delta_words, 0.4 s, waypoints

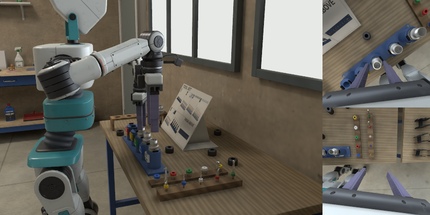R -29 289 955, 0 100 0, 15 0 -99, 80. L -98 439 1429, 0 100 0, -19 0 -98, 54. Base. Camera 580, 0 24 97, 100 1 0

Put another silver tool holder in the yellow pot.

R left 1 down 1 tipaway 0 L right 3 up 52 away 65 tipaway 0 B500500500
